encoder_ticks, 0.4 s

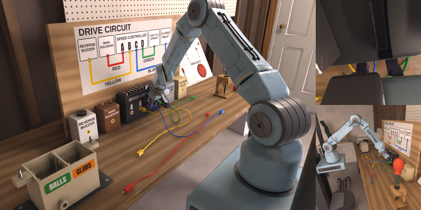R joints 23 48 8 100 13 10 -36, 649 -164 58, 42 0 -91, 0 -100 0, 24. Torso joints 531. Camera -63 600 523, 60 -69 -41, -75 -66 0
2312,2598,2136,3181,2190,2165,1634,24,531

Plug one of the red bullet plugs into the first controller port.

2266,2514,2072,3255,2230,2163,1707,24,531
